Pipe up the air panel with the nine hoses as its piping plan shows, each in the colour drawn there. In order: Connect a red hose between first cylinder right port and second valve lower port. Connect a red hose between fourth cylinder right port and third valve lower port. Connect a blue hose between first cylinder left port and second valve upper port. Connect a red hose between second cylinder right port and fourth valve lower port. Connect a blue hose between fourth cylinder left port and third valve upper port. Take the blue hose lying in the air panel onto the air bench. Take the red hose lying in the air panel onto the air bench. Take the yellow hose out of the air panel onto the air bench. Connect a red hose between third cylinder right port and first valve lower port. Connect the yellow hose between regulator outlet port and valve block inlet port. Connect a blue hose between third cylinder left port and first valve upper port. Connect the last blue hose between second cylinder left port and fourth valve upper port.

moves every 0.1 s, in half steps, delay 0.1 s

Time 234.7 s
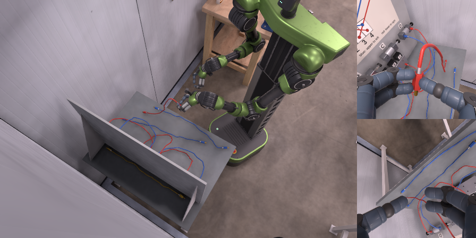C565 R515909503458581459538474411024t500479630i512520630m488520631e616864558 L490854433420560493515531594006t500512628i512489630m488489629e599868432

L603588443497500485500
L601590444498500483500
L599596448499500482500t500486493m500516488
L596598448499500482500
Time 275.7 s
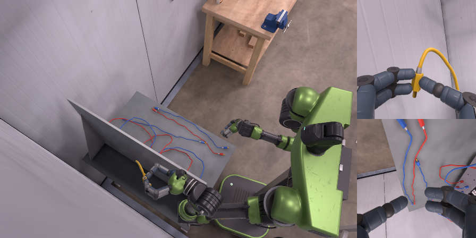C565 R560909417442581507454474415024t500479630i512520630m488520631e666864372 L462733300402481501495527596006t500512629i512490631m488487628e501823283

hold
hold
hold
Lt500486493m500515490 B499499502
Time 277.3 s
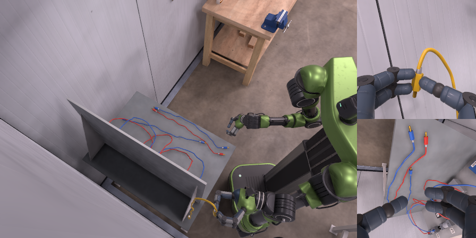C565 R566909418444581483492474404024t500479630i512520630m488520631e681864419 L524733272410481462458527586006t500512629i512490631m488487628e566823271

B494493511
B495491507
B492481513
B487468522
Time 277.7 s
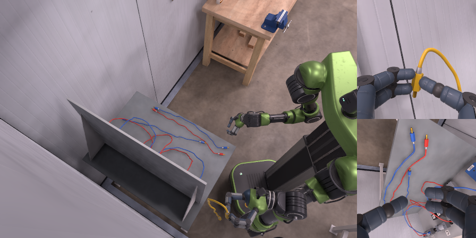C565 R566909419445581480497474403024t500479630i512520630m488520631e682864426 L531733270412481457453527584006t500512629i512490631m488487628e574823272

B483457530
Li500515488m500515489 B479448536
Lt500486493i500516487 B477443540
Lt500488495i500515489 B476441541
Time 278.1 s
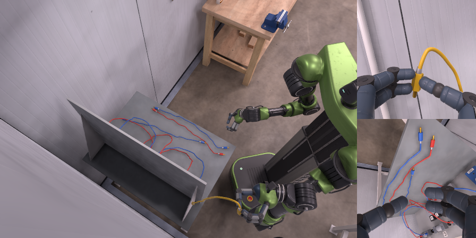C565 R567909428447581476505475403024t500479630i512520630m488520631e682864444 L544733277416481450446527580006t500512629i512490631m488487628e585823284

B477442541
Lm500514489 B479446538
B482454533
B485463527
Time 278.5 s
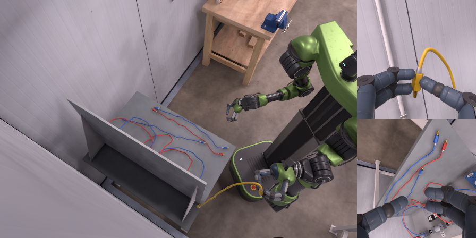C565 R566909443450581469516474405024t500479630i512520630m488520631e678864473 L562733291422481440437527573007t500513630i512490631m488488628e603823300

B489474519
Lt500486493i500514489 B494486510
B499493504
B502490503
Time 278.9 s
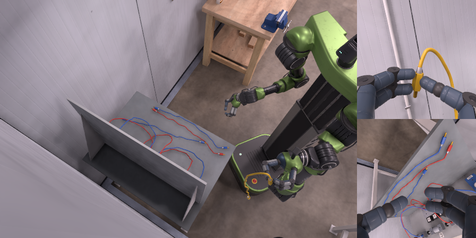C565 R565909450452581466522474406024t500479630i512520630m488520631e674864486 L569733298426480436433527569007t500513631i512490631m488488628e611823309

B503480506
B504469510
B505459513
B506451516
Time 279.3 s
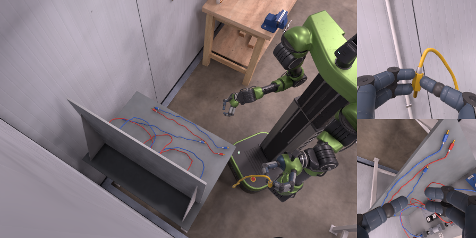C565 R561908451452581467524475406024t500479630i512520630m488520631e669864493 L569734297427481434432526568007t500513631i512490631m488488628e608823315

B507444518
B508440520
B509437521
Lt500486492m500513491 B509437521
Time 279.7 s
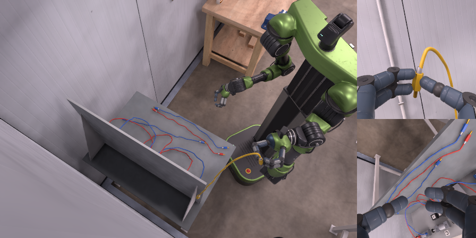C565 R545909471454581463529474408024t500479630i512520630m488520631e649864519 L562733319431480430428527564007t500513631i512490631m488488628e601823337

B509437520
B508440520
B508444519
B507450516
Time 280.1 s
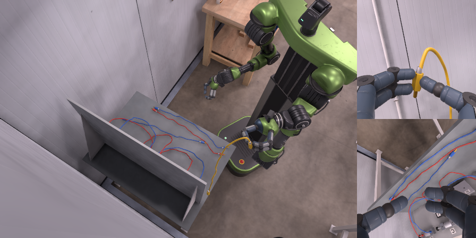C565 R529909485457581460535474410024t500479630i512520630m488520631e630864539 L554733335436481426424527559007t500513631i512490631m488488628e593823355

B506457514
B504466511
B503476508
B501487504
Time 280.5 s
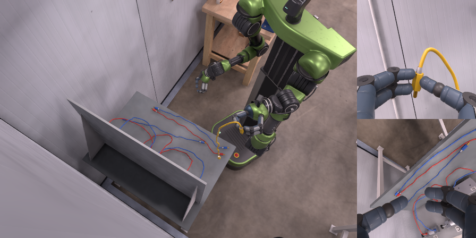C565 R518909495459581458538474411024t500479630i512520630m488520631e620864550 L549733346438481424422527556007t500513631i512490631m488488628e588823364

hold
hold
hold
hold
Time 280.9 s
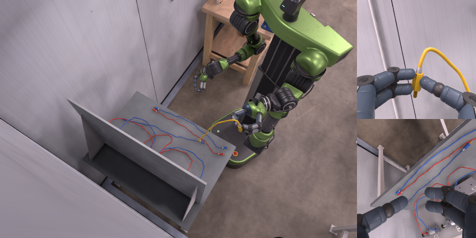C565 R517909496459581458539474411024t500479630i512520630m488520631e618864552 L549733346439481423421527556007t500513631i512490631m488488628e587823366

hold
hold
hold
hold
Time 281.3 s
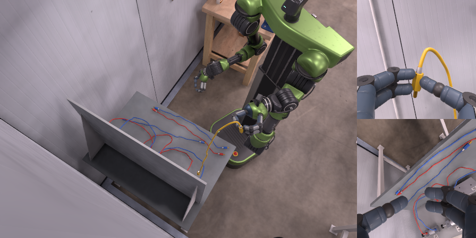C565 R517909496459581459539474411024t500479630i512520630m488520631e618864552 L549733346439481423421527556007t500513631i512490631m488488628e587823367

hold
hold
hold
hold
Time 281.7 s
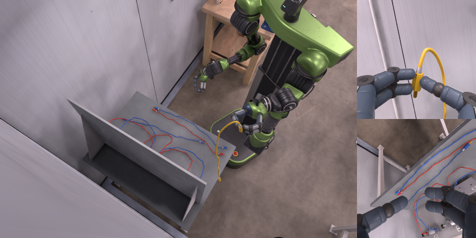C565 R517909496459581458539474411024t500479630i512520630m488520631e618864552 L549733346439481423421527556007t500513631i512490631m488488628e587823367

hold
hold
Lt500485491i500515488
hold
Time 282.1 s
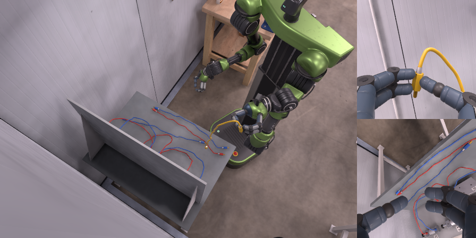C565 R517909496459581458539474411024t500479630i512520630m488520631e618864552 L549733346439481423421527556007t500513631i512490631m488488628e587823367

hold
Lt500486493i500514489
hold
hold
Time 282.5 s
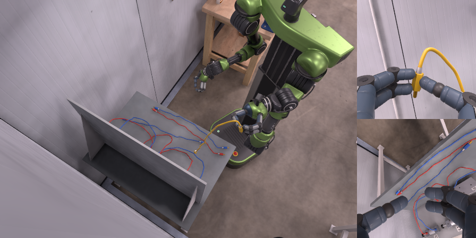C565 R517909496459581458539474411024t500479630i512520630m488520631e618864552 L549733346439481423421527556007t500513630i512490631m488488628e587823367

Lt500486492
Lm500513492
Lt500484490i500516487m500514490
Lt500486492i500514488m500513491
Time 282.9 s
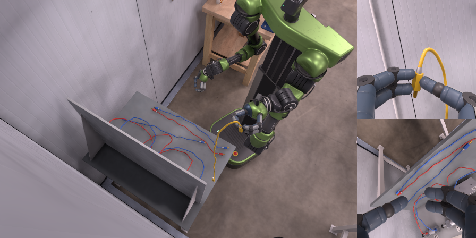C565 R517909496459581458539474411024t500479630i512520630m488520631e618864552 L549733346439481423421527556007t500513630i512490631m488488628e587823367

Li500514489
hold
hold
hold
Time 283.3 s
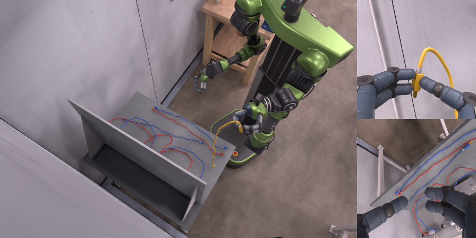C565 R517909496459581458539474411024t500479630i512520630m488520631e618864552 L549733346439481423421527556007t500513630i512490631m488488628e587823367

hold
Lt500486492i500515488
hold
hold
